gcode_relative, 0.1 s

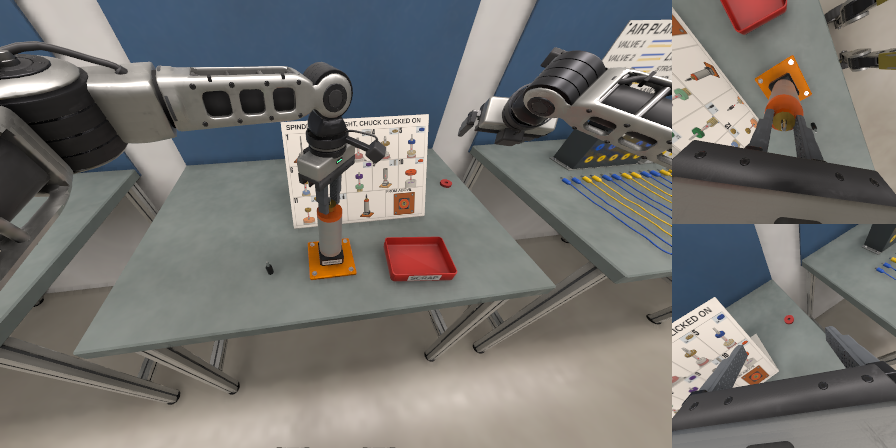R 615 -349 287, 73 -22 -64, -30 -96 0, 110. L 478 14 202, 0 0 -100, -82 58 0, 29. Base. Head 0 46. Camera 120 0 508, 70 0 -72, 0 -100 0

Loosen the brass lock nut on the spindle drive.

T2 G91 G1 X-0.9 Y-0.2 Z0.2 A0.0 B0.0 C11.6 S16.5
